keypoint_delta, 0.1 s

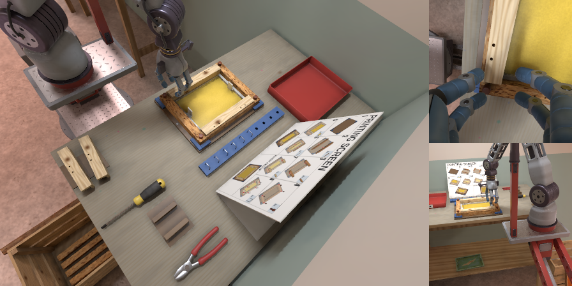R -81 589 494, 0 100 1, 80 0 -60, 38, tips 18 -27 147, 18 27 146, -18 27 146, -18 -27 146. Base. Camera 1505, 9 90 43, 100 -10 0

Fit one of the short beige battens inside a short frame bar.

R477500471498500490500500508t500501500i500500500m500499500r500500500 B500500500
